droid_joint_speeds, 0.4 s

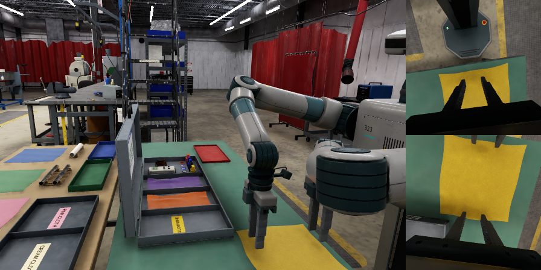R joints 106 9 -117 104 -80 63 -91, 528 24 52, 0 0 -100, 0 100 0, 44. L joints 92 14 -100 140 -96 82 -54, 327 24 55, 0 0 -100, 0 100 0, 46. Torso joints 658. Base. Camera 819 674 537, -18 -95 -24, -98 18 2

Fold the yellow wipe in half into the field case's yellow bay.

[-0.15, -0.05, -0.07, -0.07, -0.13, -0.09, 0.03, 0.66, -0.14, 0.01, -0.19, -0.02, -0.25, -0.04, 0.00, 0.65, 0.002, 0.000, 0.000, 0.000]
